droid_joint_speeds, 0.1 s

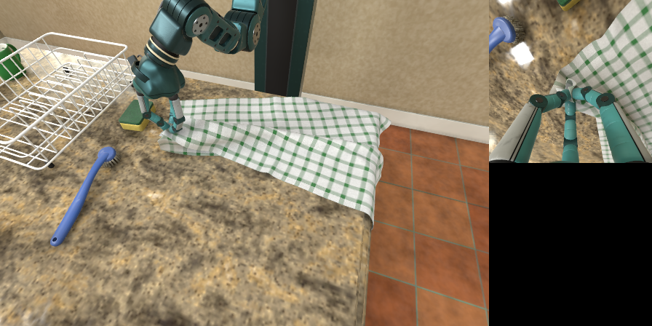R joints 2 45 83 -30 -92 -139, 646 -78 90, 13 -2 -99, -60 79 -10, 4, tips 0 -6 152, 10 6 152, -11 6 151. Torso joints 675. Camera 988 247 498, -57 -24 -79, -34 94 -4

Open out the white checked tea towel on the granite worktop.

[-0.05, 0.16, -0.47, 0.12, 0.64, 0.03, 0.77, 0.000, 0.000, 0.000, 0.000, 0.000, 0.000, 0.000, 0.000, 0.000, 0.000]
